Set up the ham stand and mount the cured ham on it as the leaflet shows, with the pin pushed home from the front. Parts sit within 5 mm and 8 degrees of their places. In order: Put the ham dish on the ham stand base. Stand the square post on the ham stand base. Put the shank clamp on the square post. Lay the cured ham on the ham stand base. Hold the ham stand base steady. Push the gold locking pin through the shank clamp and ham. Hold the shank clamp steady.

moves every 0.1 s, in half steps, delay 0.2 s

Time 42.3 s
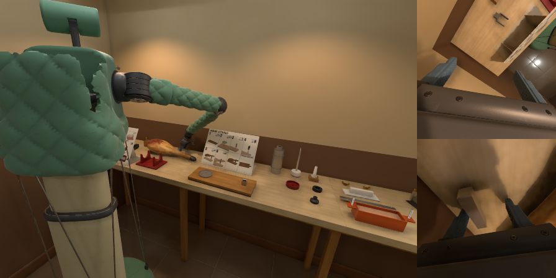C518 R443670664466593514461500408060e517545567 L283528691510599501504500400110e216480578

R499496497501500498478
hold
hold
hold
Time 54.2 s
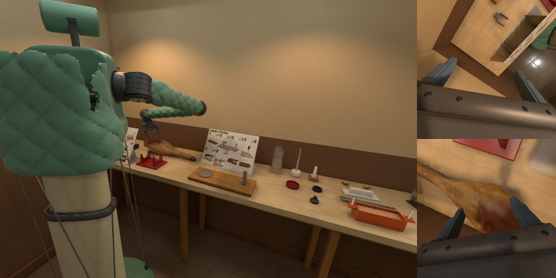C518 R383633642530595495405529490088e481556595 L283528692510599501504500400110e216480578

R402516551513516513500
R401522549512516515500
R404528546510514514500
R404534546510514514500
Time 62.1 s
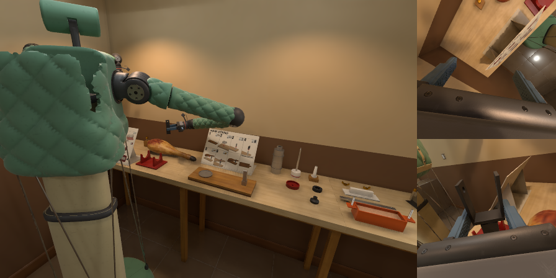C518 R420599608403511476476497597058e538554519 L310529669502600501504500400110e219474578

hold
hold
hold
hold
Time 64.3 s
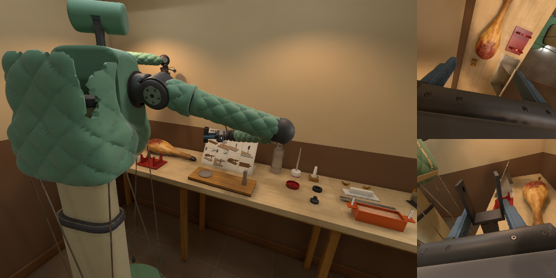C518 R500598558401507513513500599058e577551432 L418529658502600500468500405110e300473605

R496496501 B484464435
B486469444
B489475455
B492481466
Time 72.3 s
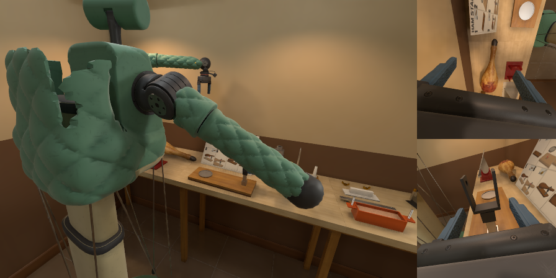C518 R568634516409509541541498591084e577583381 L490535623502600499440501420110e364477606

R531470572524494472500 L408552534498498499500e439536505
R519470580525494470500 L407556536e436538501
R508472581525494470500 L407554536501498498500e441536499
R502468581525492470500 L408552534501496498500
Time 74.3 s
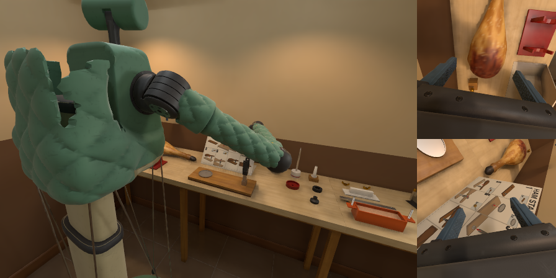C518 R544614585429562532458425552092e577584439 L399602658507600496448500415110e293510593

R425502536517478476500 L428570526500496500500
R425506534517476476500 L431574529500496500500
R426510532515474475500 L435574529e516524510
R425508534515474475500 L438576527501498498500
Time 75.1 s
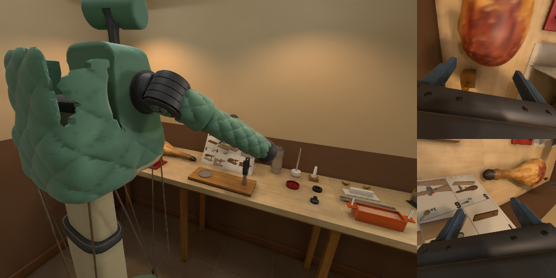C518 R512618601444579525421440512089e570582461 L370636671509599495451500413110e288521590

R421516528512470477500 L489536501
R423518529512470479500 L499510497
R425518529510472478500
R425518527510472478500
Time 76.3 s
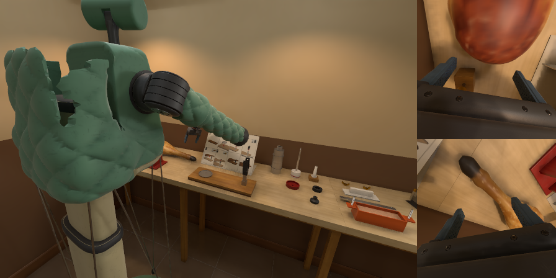C518 R464635621472595513418484446092e543577501 L365647674509599495451500413110e290526591

R431532529502466482500
R430534531502466482500
R431538529499468483500
R436538527499470485500
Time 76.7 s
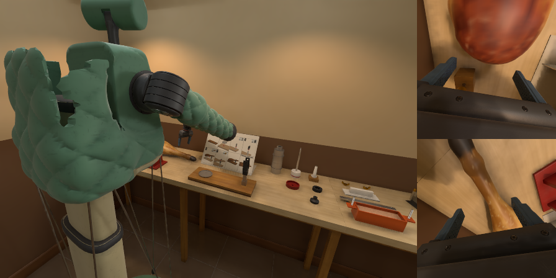C518 R449642628483598509432494426092e528575514 L365647674509599495451500413110e290525591

R451530521500474487500
R465520516499482491500
R483508507499490496500
R496500499
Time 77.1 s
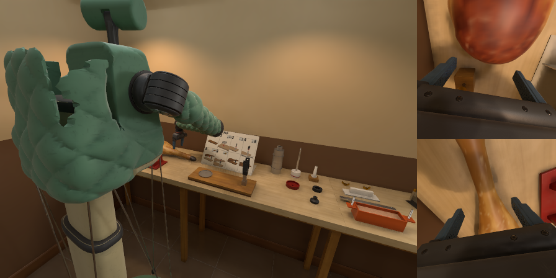C518 R437651634492600505449500414092e510572524 L365647674509599495451500413110e290525591

hold
hold
hold
hold
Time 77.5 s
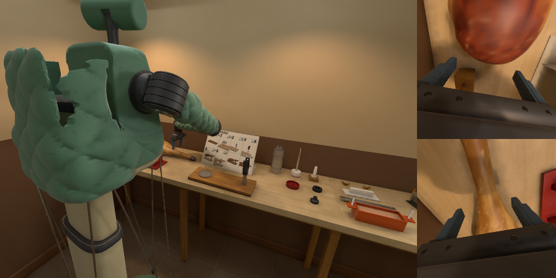C518 R436651635493600504451500413092e507572526 L365647673509599495451500413110e290525591

L501496496
hold
R502496494
hold
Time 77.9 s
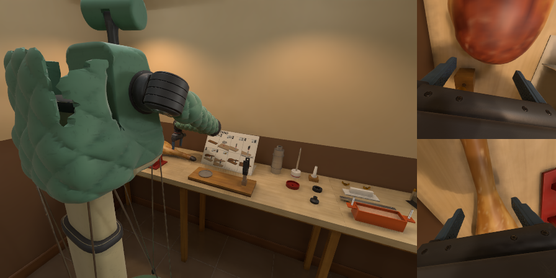C518 R435651635493600504451500413092e506572526 L365647673509599495451500413110e290525591

hold
hold
R500524494 L505524491496500492500
R501550492503498499500 L511554485491498482500
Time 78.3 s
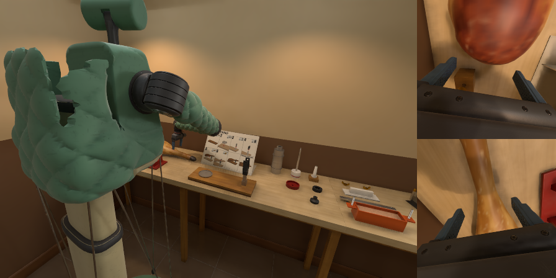C518 R436651635493600504451500413092e507572526 L365647673509599495451500413110e290525591

R501560492 L515574482489498477500
R498550495 L518570485488500475500
R497546497 L515558488488500475500
R497538497 L511542491490500480500
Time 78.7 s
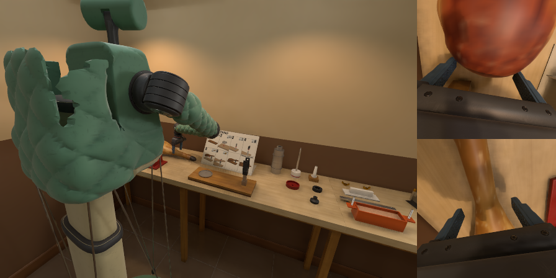C518 R436661634493600505452501412092e505576525 L368659671521597489452500412110e292531591

R499518496 L506516494496500488500
hold
L499494496
R501496496
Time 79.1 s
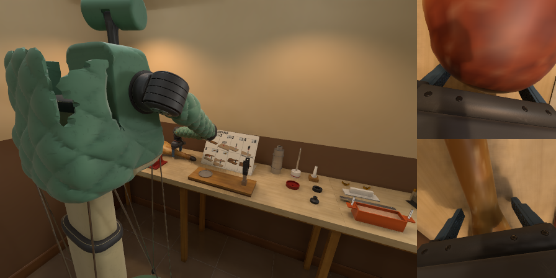C518 R435669634493600505452501412092e501579524 L370667670533593483452501412110e295540592

R501498498500500500460
R501498498500500500460
R499496497500500500460
R501496496500500500460
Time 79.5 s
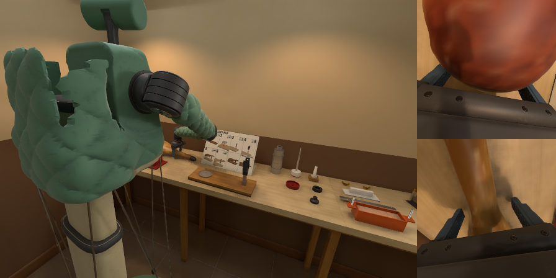C518 R435669634493600505452501412092e501579524 L370667670533593483452501412110e295540592

R501494496500500500460
R501496496500500500490
R501496496500500500490
R501496496500500500490
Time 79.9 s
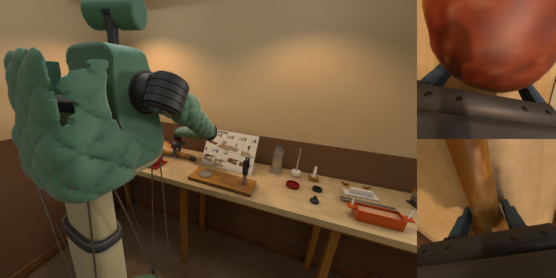C518 R435669634493600505452501412057e501579524 L369667670533593483452501412110e295540592

L501496496
L506496494
L511496491
R499496497 L514496490
L514496490e529510514
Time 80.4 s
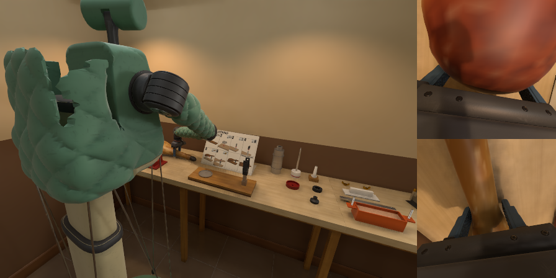C518 R435669634493600505452501412057e501579524 L370667670533593483452501412110e295540592

R496496499 L515496488
R494496500 L517496487
L517496487
hold
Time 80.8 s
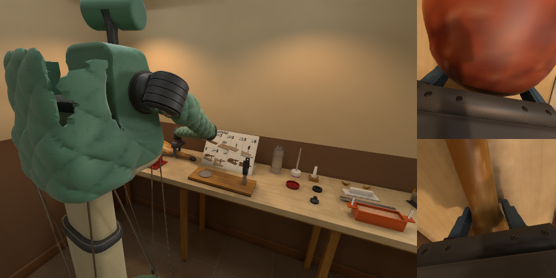C518 R435669634493600505452501412057e501579524 L371667670533593483453501412110e295539592

hold
R497496497 L522494484
R502494494 L528494480
R506494494 L532494479
R506494494 L532492479
R504494493 L532492479
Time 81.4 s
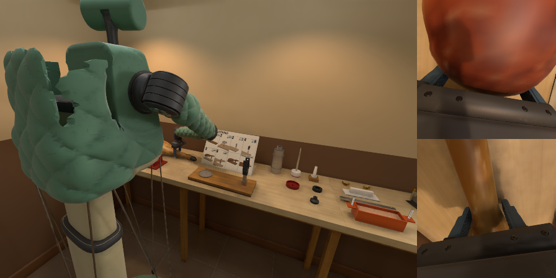C518 R436669634493600504453501412057e502579524 L371667669533593483453501412110e295538592

R503492492 L532492481
R500490494 L529490482
R499484496500502500500 L529490482498504499500
R496472499499502496500 L524488485498504495500
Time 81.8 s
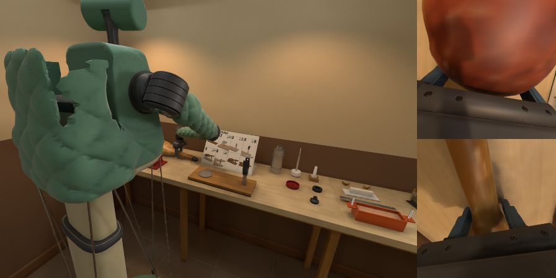C518 R439669632493600504453501412057e506579523 L375667667533593484453501412110e295538592

R492458499496502492500 L521486488496504492500
R486440504495502490500 L514482490493504489500
R484428505496502488500e446468534 L511474491493504485500
R479424506496502488500 L510472491493504485500
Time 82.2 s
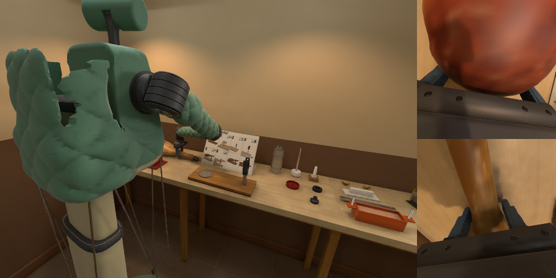C518 R441667631497600502453501412057e507577523 L377668666536592482453501412110e295539592

R479424506496502488500 L511470491493504485500
R482422504497502490500 L516462491494504485500
R484426503498502493500 L517454489495504490500
R485430501 L517444489498504495500
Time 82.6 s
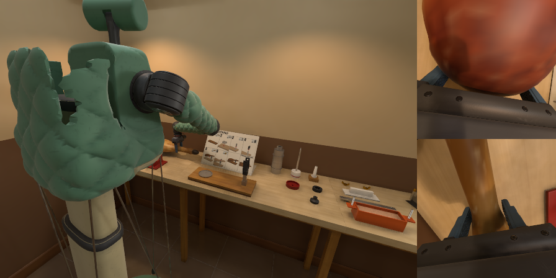C518 R440656632508600496453500412057e504570528 L376666666545586476453500412110e293541590

R485436501 L516440491
R485452501 L515454493
L515472493
hold
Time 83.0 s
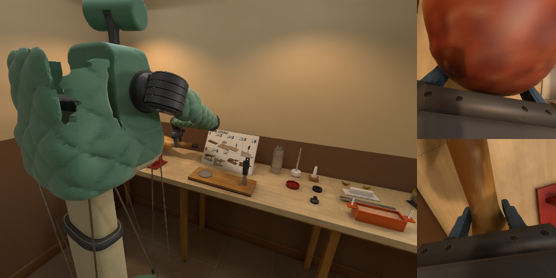C518 R440646631513599493453500412057e505565530 L376659666549583474453500412110e290539589

hold
R505474487 L534476476501504498500
R526462467502500501500 L554468453499502496500
R545450450503500499500 L573460436499502496500e517498512
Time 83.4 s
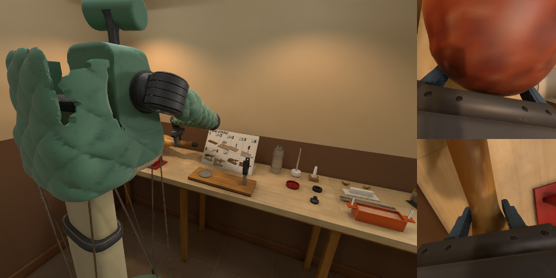C518 R440644631512599494453500412057e505564530 L376657666549584474453500412110e290539589

R547446442503500499500 L576456431499502496500
R550446439503500499500 L578454427499502496500
R548446440 L574456426499502496500
R547450442500500500500 L573460428499502496500
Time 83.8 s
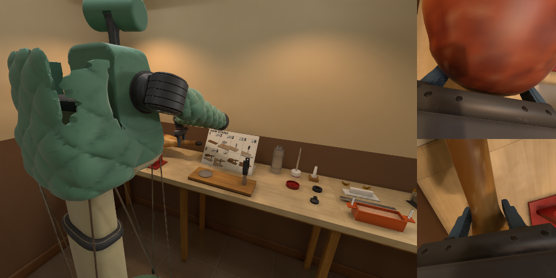C518 R450639622515599493453501412057e521562524 L387654656551582474454501411110e287536588

R546454446500500500500e534494482 L572464432498502495500e532506519
R547458448500500500500e535496478 L573466434
R546460450500500500500 L574468438499502496500
R547464448501500498500 L576468437499502496500
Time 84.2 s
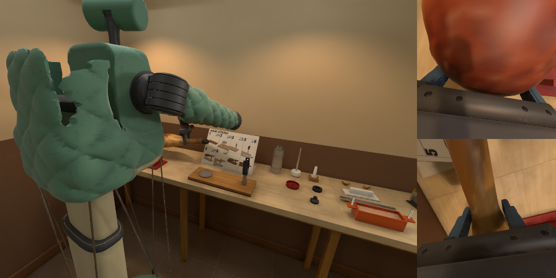C518 R463631608517598493454501411057e537559516 L400649641553581474455501411110e286534587

R549466443 L578466433
R553466438500500500500 L578462425499502497500
R554466434 L580462420499502496500
R554466434501500498500 L580462420499502496500e540504524
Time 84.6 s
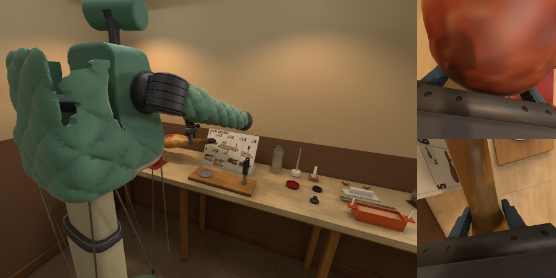C518 R476627597519598492455501411057e550557507 L413646629555579474455501411110e288534589

R556468435501500498500 L580464421499502496500e549500529
R555468438 L580464426
R557468439501500498500 L580468428
R556466441501500498500 L581468428499502496500
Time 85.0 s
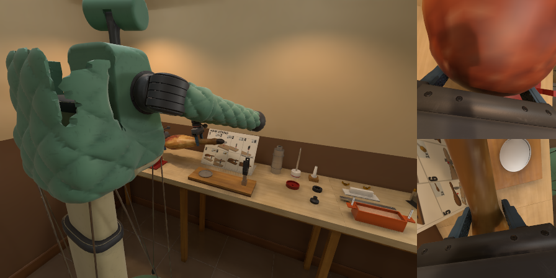C518 R490623582520598491455501410057e564553494 L427643614556578474456501410110e292533591

R555466438 L582468427e565504533
R555468438501500498500 L583466425e571500535
R557468439 L583464423499502496500e575500534
R553468442 L579466423
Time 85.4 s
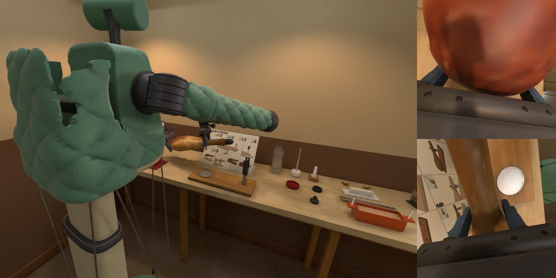C518 R504619569522597490456501410057e575549480 L441640600558577473457501410110e301533596

R552470442501500498500 L577466423
R552470440 L579466423499504496500
R555474438503500499500 L579468423499504496500e585504529
R555476438503500499500 L579472423e592502529
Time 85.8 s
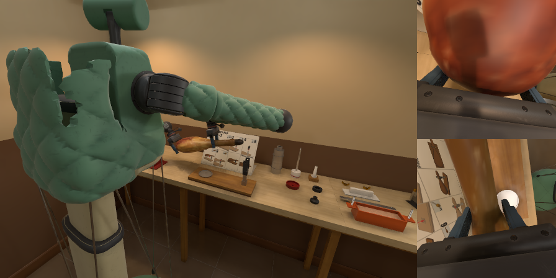C518 R518616556523597490457501410057e585545464 L455638586559576473458501409110e312532601

R557480437503500499500 L581476422501504496500e595510526
R556490441503500499500 L581486424499504496500e590524520
R553498442501500498500 L577494423e590534516
R548506445 L571500427e589538511
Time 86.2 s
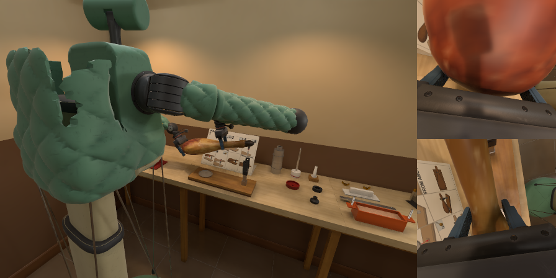C518 R532613542524596489457501410057e592541446 L469636572560575473458501409110e327532606

R541508448 L567502434e584540507
R536508451503500499500 L562506437499504496500e579540504
R529504459 L555504445e571536501
R510498476 L536494462e556516502
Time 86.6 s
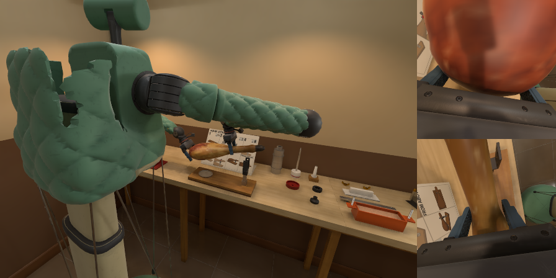C518 R546617530525596489457501410057e596539429 L483640560561575473458501409110e340542607

hold
R483484507 L507478492
hold
R485488507502498501500 L508482490
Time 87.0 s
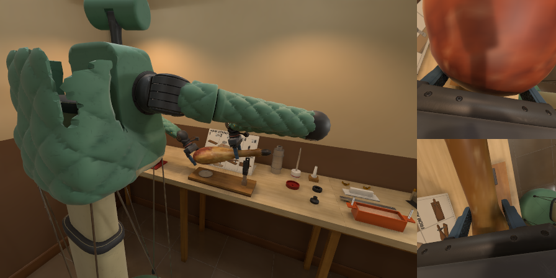C518 R552620523526596489457501410057e597539421 L489644553561574473458501409110e346549607

R486498504 L511492487501500498500
R488510504502496501500 L511504485
R486520504 L510514484
R485526506 L508520488499502497500
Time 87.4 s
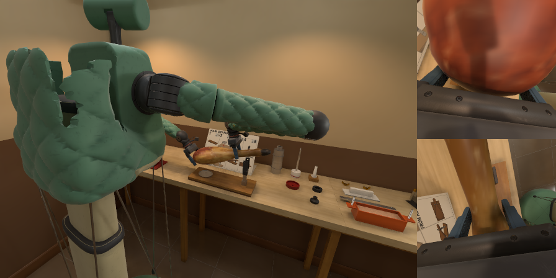C518 R551620523527596489458501409057e597539422 L489645553562574473459501409110e346550606

R484530505 L508524490e534508501
R484532505 L509526492e537506502
R484530505 L509524492e537506502
R485530506 L509522492e535506501
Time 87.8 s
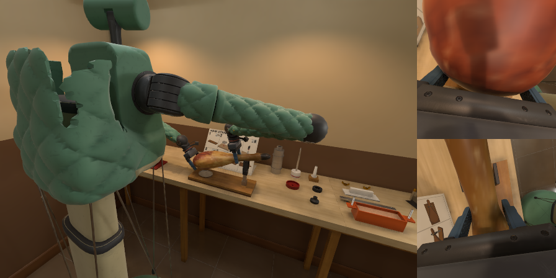C518 R552628523527596488458500409057e596543423 L489653552562574473459501409110e347556605

R485520506 L509512492e534504501
R485512506 L509506492e533498503
R485506506 L509500492e532494505
R485502507 L509498492e532494505
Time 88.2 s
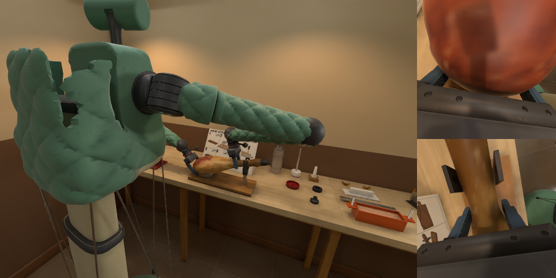C518 R552637523527596488458501409057e595546423 L489662552562574473459501409110e349561603

R483498507 L510498491e532496505
Le532496505
hold
hold
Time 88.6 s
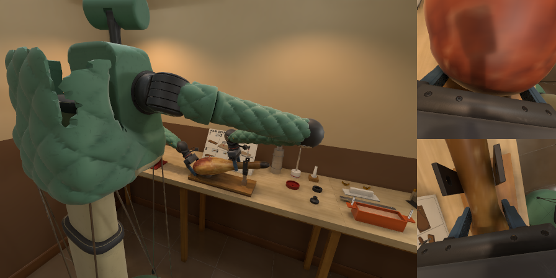C518 R552640523526596488458501409057e595547424 L489663553563573472459501409110e350561603

R485494506 L504498493
R490494503 L500498494
R493494502 L494498498
R496492501502498501535 L487498502
hold
